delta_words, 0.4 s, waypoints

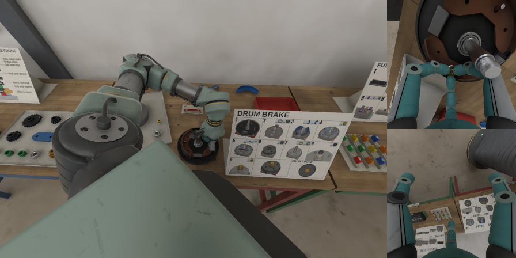R 522 217 -147, 0 100 0, -67 0 74, 142, tips 0 -82 147, 71 41 147, -71 41 147. L 75 592 356, 0 100 -1, -86 0 51, 12, tips 0 13 133, 11 -6 133, -13 -9 133. Base. Head 48 54. Camera 674, 0 81 59, 100 0 0

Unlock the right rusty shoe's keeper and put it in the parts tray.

R away 1 tipaway 0 L right 1 away 3 cw 27 open 5t500503500i502498500m497498500 B500500500
